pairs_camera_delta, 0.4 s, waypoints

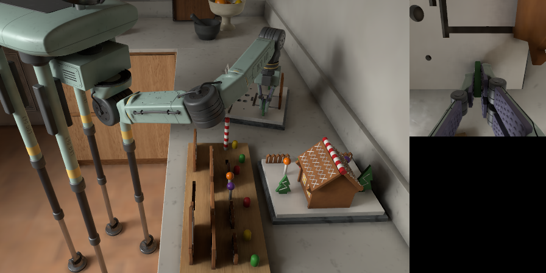R 218 -115 1201, 0 82 57, 97 15 -22, 7. Base. Camera 682, 0 -81 -59

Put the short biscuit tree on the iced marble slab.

position x=+0 y=+2 z=+1 rotation rx=+0.0 ry=-0.2 rz=+0.3 grip=+13 | base forward=+0 left=+0 turn_left=+0.0
